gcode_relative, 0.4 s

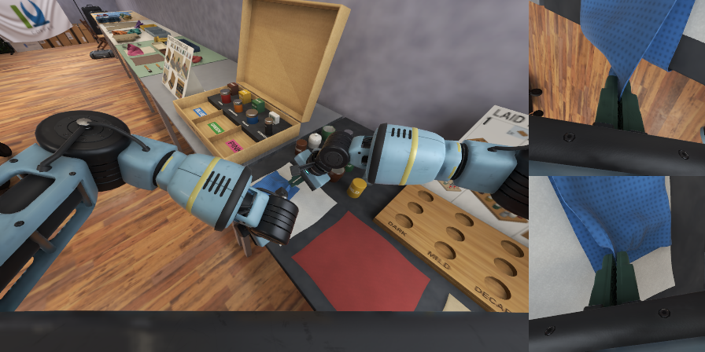R 570 -99 850, 24 38 -89, 70 57 43, 3. L 425 63 854, 41 40 -82, -64 -52 -57, 2. Base. Head 0 49. Camera 188 0 1318, 66 0 -75, 0 -100 0

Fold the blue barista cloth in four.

T1 G91 G1 X-9.3 Y-7.3 Z-23.8 A1.9 B-2.3 C-0.1 S6.0
T2 G91 G1 X-11.9 Y-8.1 Z-24.7 A3.1 B-3.9 C0.0 S0.0
